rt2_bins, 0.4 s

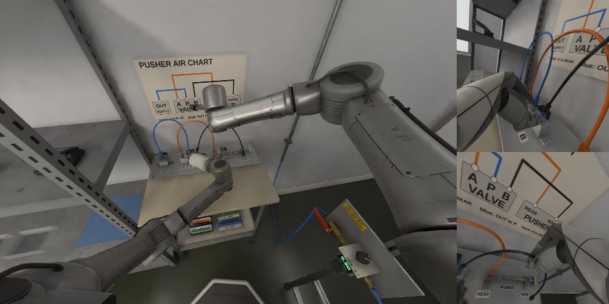R 741 73 263, 14 -1 -99, 98 -12 14, 0, tips 17 44 135, 18 55 135, 7 48 67, -11 46 60. L 701 201 96, 79 23 -57, 8 -96 -28, 13, tips 15 -30 134, 17 -71 136, 7 -47 80, -11 -43 71. Base. Head 3 44. Camera 139 5 670, 71 4 -70, 5 -100 0

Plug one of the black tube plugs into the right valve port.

0 128 128 129 128 128 128 255 128 128 128 128 128 128 128 128 128 128 128 128 138 128 128 128 128 128 224 128 128 128 128 128 128 128 128 128 128 128 128 128 128 128 128 128
